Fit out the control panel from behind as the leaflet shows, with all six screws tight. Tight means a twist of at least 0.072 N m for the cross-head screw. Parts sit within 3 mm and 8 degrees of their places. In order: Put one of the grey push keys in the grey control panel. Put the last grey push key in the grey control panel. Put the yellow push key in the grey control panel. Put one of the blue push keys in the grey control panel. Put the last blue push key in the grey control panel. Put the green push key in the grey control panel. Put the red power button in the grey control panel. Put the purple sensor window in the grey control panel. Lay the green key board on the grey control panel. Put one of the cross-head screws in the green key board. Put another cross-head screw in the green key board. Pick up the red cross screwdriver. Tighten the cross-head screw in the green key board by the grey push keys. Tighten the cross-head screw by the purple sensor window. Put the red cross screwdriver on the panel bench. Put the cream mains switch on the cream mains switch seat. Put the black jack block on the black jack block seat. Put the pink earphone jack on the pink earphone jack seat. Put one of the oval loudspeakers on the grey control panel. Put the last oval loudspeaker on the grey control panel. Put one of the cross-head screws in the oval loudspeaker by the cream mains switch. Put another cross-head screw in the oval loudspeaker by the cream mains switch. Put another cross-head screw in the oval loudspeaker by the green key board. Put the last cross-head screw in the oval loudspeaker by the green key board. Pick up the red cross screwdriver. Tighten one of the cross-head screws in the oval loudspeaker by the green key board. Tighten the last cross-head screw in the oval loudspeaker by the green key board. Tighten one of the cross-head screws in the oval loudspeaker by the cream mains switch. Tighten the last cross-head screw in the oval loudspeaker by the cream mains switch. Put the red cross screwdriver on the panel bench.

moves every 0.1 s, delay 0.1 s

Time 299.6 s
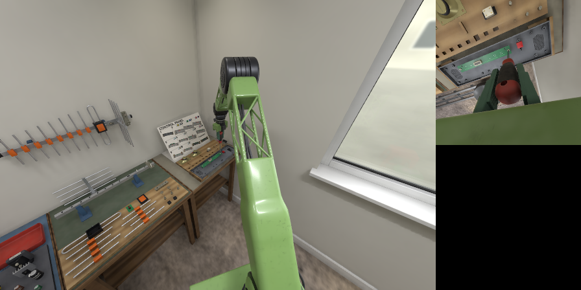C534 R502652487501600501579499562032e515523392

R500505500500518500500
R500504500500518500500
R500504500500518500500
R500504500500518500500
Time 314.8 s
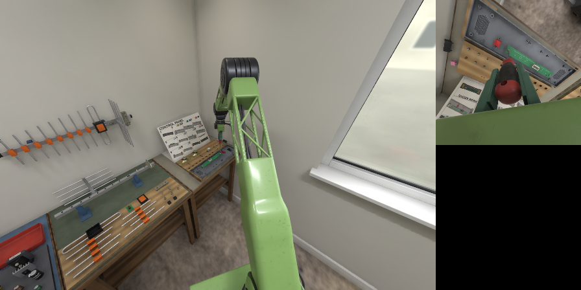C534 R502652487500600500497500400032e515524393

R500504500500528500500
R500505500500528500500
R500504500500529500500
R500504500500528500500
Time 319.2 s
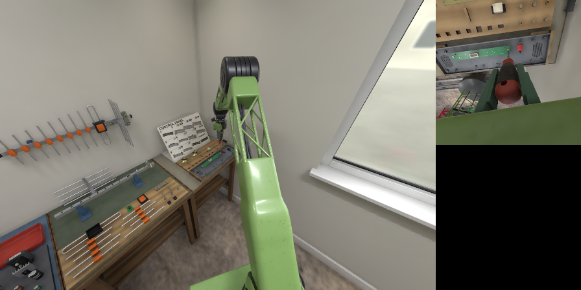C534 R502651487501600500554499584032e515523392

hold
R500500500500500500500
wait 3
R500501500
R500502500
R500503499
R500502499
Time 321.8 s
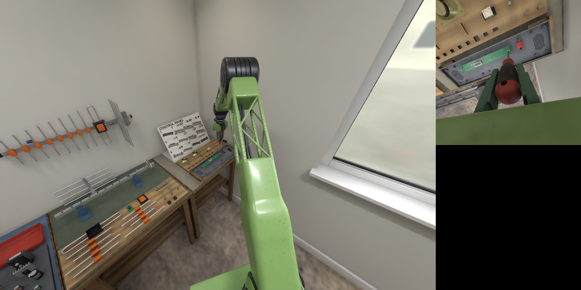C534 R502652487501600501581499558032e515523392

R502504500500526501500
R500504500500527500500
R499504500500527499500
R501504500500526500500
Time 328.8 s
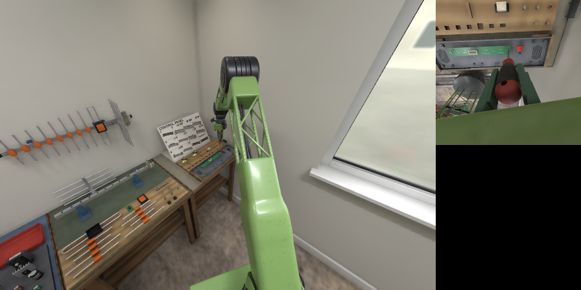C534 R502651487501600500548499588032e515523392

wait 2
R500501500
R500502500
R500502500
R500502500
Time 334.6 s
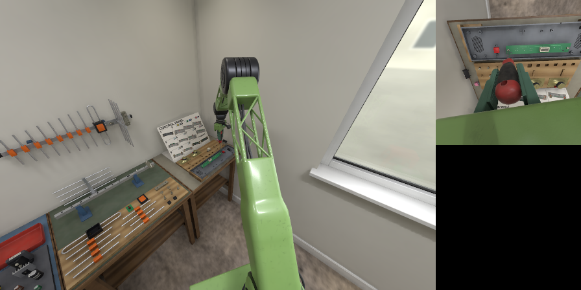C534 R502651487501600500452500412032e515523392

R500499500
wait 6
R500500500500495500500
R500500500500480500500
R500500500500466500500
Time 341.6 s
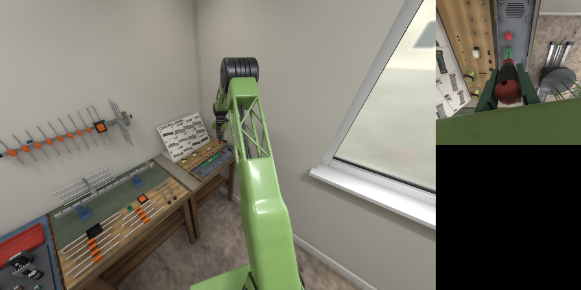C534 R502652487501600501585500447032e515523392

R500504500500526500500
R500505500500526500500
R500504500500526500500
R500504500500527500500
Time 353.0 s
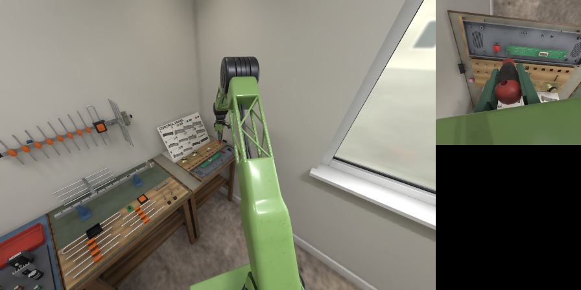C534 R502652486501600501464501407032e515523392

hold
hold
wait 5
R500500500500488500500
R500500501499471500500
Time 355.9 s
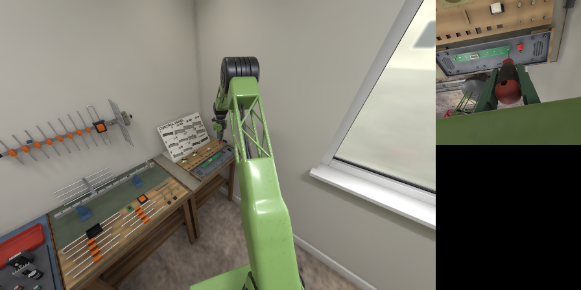C534 R502651487500600500552500585032e515523392

hold
R500500500500498500500
hold
R500500500
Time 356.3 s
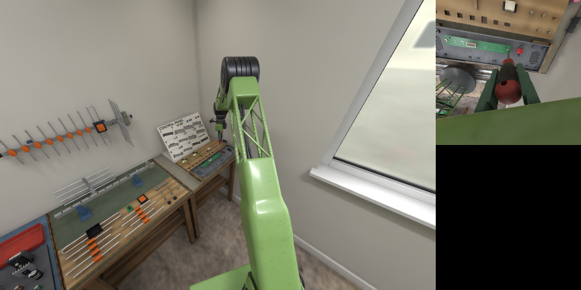C534 R502651487500600500529500596032e515523392

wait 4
R500501500
R500502500
R500503500
R500502500
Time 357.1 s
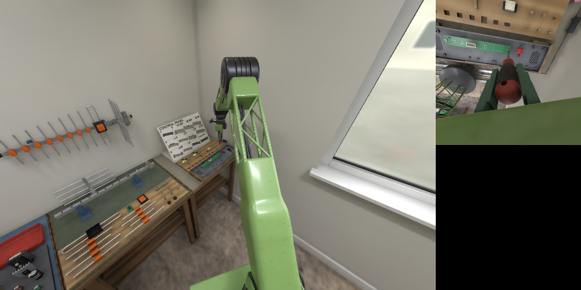C534 R502652487500600500529500596032e515523392

R500502500
R500503500
R500503500
hold
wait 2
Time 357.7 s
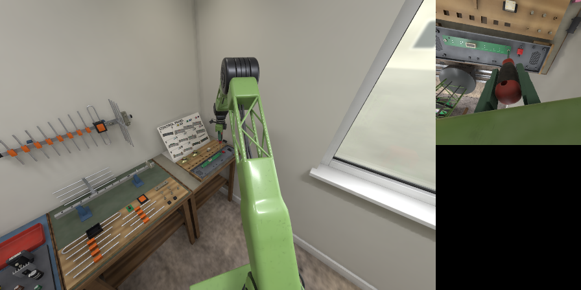C534 R502652487500600500529500596032e515523392

R500502500
R500503500
hold
R500504500
hold
R501504500500508500500
R501504500500519500500
R499503500500524499500
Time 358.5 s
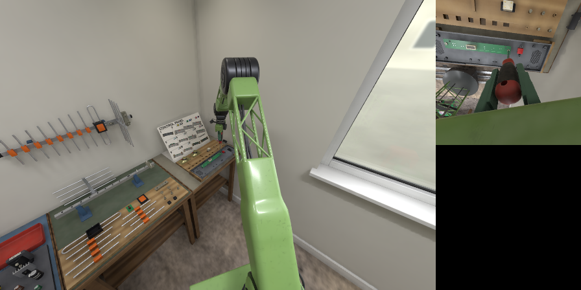C534 R502653487500600500538500593032e515523392

R499504500500526499500
R500504500500526500500
R501504500500526501500
R500504500500527500500
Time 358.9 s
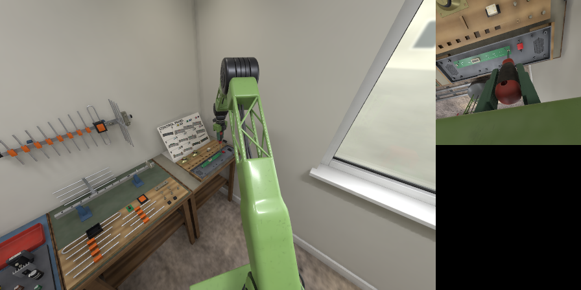C534 R502653487500600501574500568032e515523392

R499504500500527499500
R500504500500521500500
R500500500500492500500
hold
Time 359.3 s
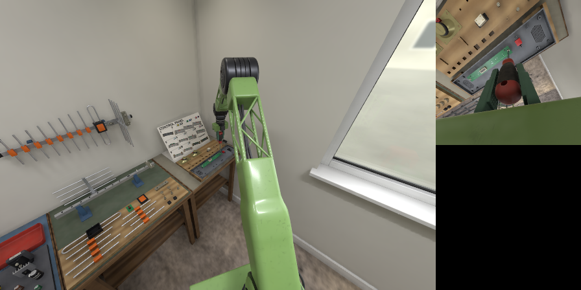C534 R502653487500600501584499554032e515523392

hold
hold
hold
R500496500
R501489499500501501500
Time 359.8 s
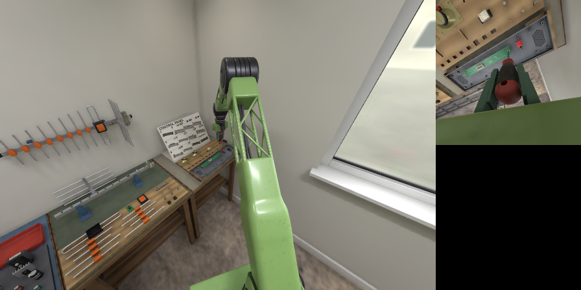C534 R501652487501600501582499557032e515523392

R497477496500508501500
R494469493500515502500
R490477488501517503500
R489492486502518504500
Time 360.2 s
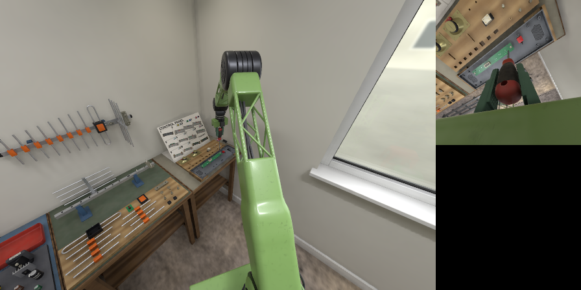C534 R499642484498600502591501541032e515517386

R490499486502517505500
R491500485502516505500
R490498485502516505500
R488499484502517505500
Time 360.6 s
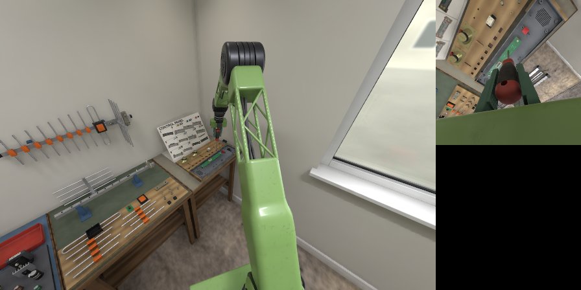C534 R494641477492599507598507516032e515511380

R489500483502517506500
R489499482502517506500
R490499484501516506500
R490499487500515506500
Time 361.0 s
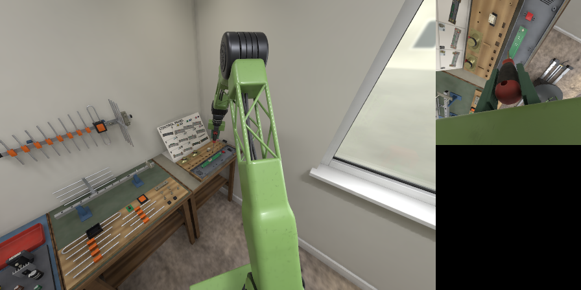C534 R489641470485598513598516491032e514506374

R489500486500516506500
R487500485500517506500
R488500484500517507500
R490500483500517508500
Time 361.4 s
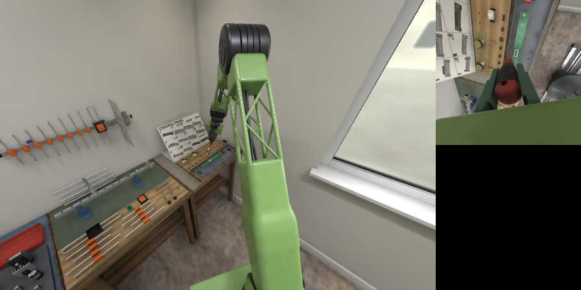C534 R485641464481597517592524469032e513503370

R490500484500516507500
R490500485500515507500
R488500486499515507500
R489500485499515508500
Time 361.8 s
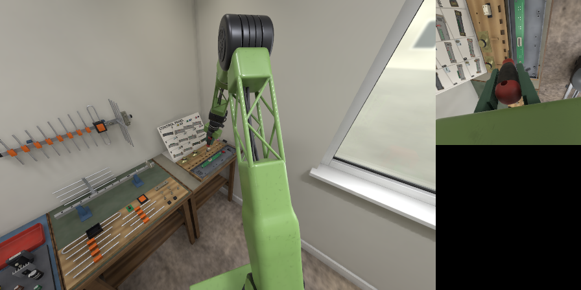C534 R480642457475594522578533447032e513500365

R488501485498516509500
R489500485498516509500
R489500485498515508500
R490500485498514508500
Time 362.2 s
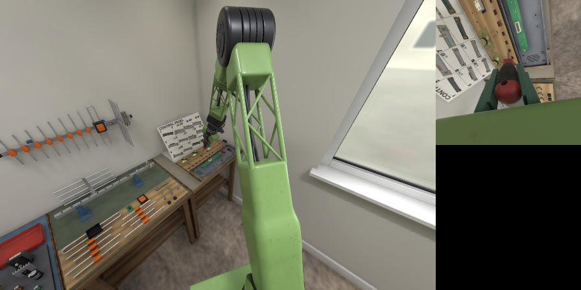C534 R474642450468591527556541428032e511496359

R488501485498515508500
R487502484498515509500
R488502484497515510500
R489501485497515510500
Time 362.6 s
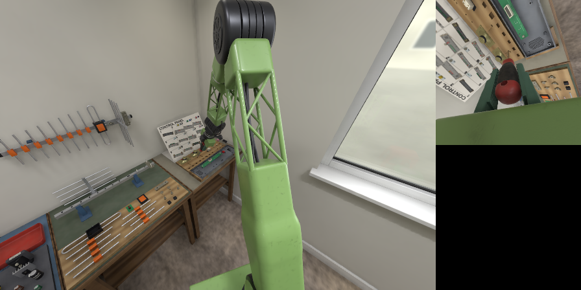C534 R469643443463587532531545416032e510494356

R488501484497515510500
R488502484496515511500
R489504486497513511500
R490505487498512511500
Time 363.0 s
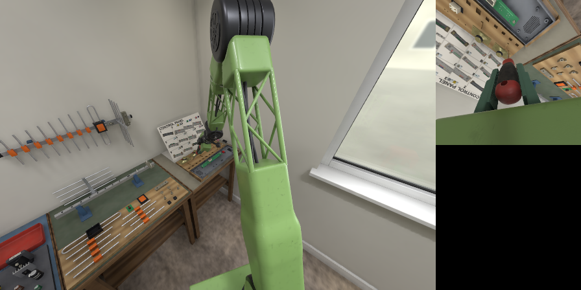C534 R464643437458583537507543410032e508493354

R492506489499510511500
R494509491500508512500
R494512491501508513500
R494512489502509514500
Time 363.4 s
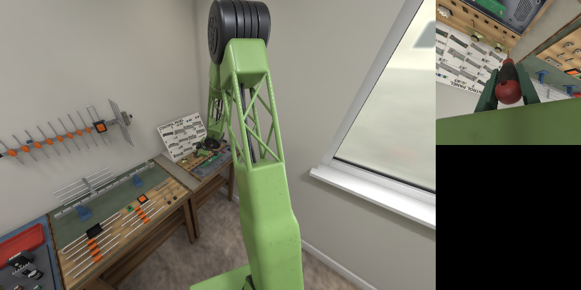C534 R460648431449574544484542411032e506496357

R493513489502509515500
R493514490501508516500
R492514490500508516500
R490514490500508516500
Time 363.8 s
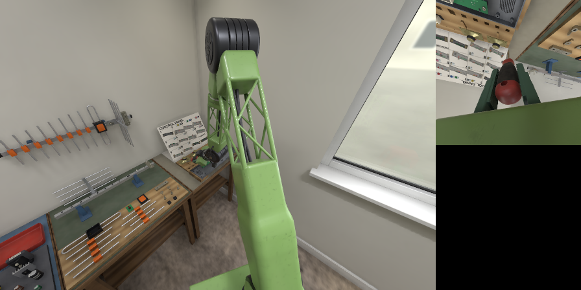C534 R457654427439560553463537415032e503503368

R490515491500507517500
R491516492500506517500
R491516491500505517500
R489518490500505518500
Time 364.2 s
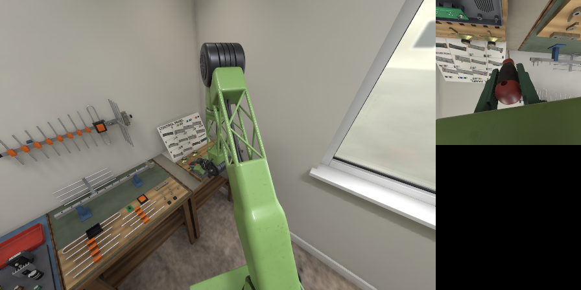C534 R453660423433545559448527419032e499513378

R488518491500505518500
R488516493499504517500
R489518493500503516500
R491525495501502515500
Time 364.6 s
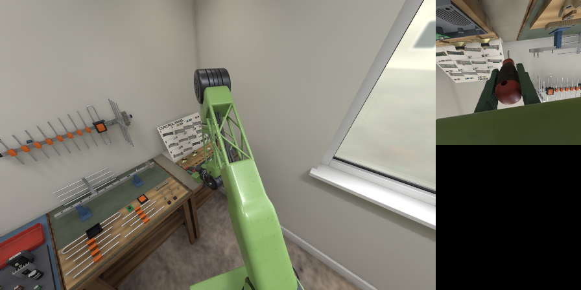C534 R448668419428526564436510424032e487538398

R492528497501501513500
R496526498502500510500
R497525499503500507500
R498523501502500506500
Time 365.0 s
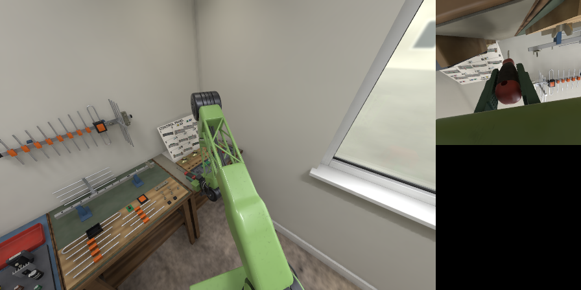C534 R446680418425512565434502425032e481562411

R498522500502500506500
R499516500502500504500
R500510501501499502500
R501506500501499502500
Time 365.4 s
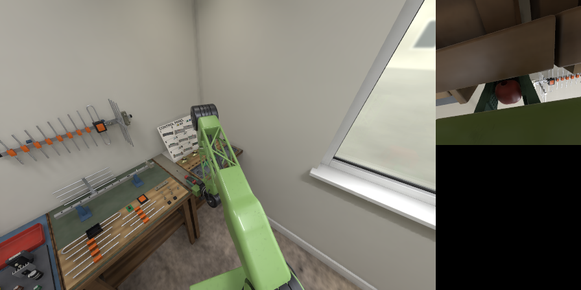C534 R446687419424506565435500424032e480575417

R500507501
hold
hold
hold
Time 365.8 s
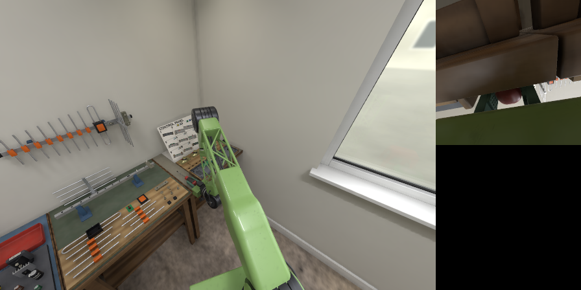C534 R446689419424505565435499424032e480578418

hold
R500501500
hold
R500502500
hold
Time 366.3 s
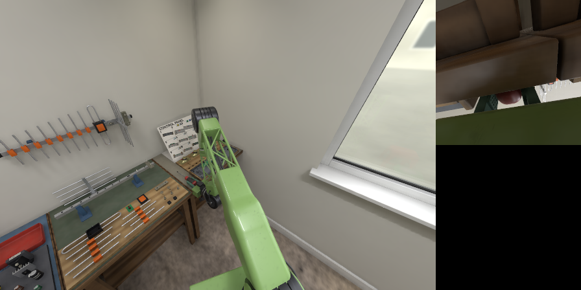C534 R446689419424505565435499424032e479578418

R500503501501499500500
hold
R500502501
R500502500
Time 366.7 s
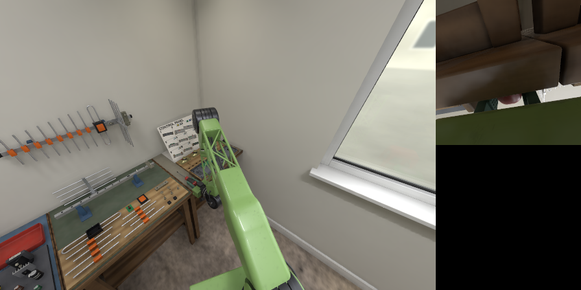C534 R446690419424505564436500424032e480580419

R500502500
R499502500
R500500500
hold
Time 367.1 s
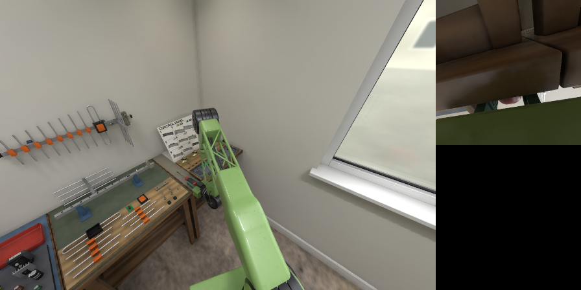C534 R446691419424505564436500424032e480580419

hold
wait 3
R499500499500500500514
R499500499500500500510
R500500500
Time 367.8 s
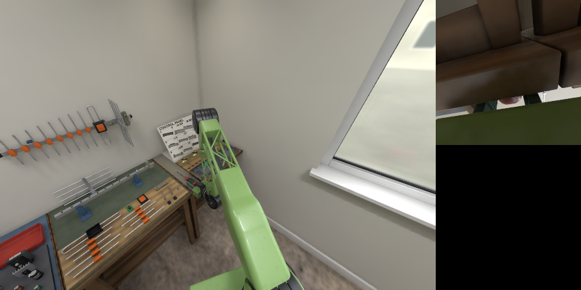C534 R445691419424505564436500423042e480580419

hold
hold
hold
R500496499
R501491499
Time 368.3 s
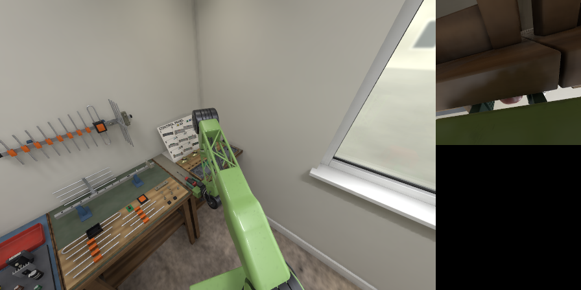C534 R446690419424505564436500424042e480580419

R501489499
R501489500500500499500
R500479499500497495500
R500470498501493491500
